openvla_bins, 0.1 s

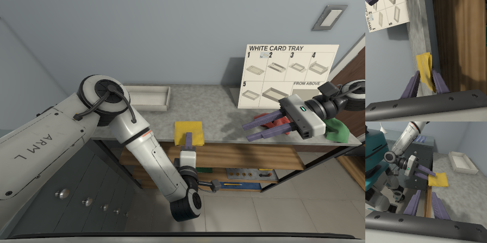R 228 37 432, -79 39 47, 3 -75 67, 36. L 27 78 531, 8 -48 87, -1 88 48, 40. Base. Head 0 49. Camera 1357, 0 -66 -75

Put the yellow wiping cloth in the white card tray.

128 128 128 128 128 128 72 128 129 127 128 128 128 70 128 128 128 128 128
